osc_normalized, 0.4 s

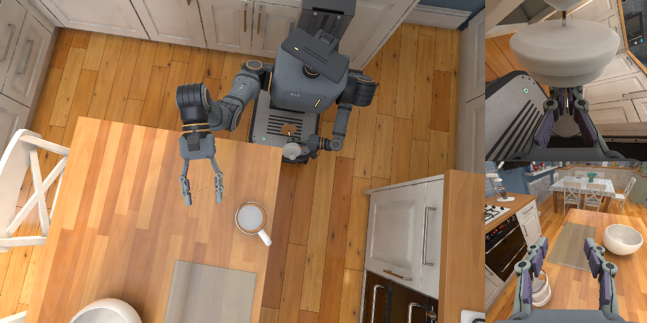R 595 -269 1337, 93 24 -26, 25 -97 0, 58. L 202 18 493, 2 -97 -25, -40 -24 88, 4. Camera 625 -173 2062, -17 -3 -98, -16 99 0

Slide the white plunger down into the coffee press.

[0.000, 0.000, 0.000, 0.000, 0.000, 0.000, -0.10, 0.049, 0.012, 0.037, 0.010, -0.309, -0.059, 1.00]
